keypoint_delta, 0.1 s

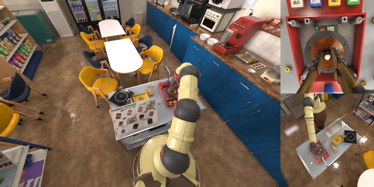R 378 920 745, 0 100 0, -97 0 -23, 23. Base. Head -19 53. Camera 1014, 0 80 60, 100 0 0

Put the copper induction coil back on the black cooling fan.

R500509498490500496509500501 B500500500
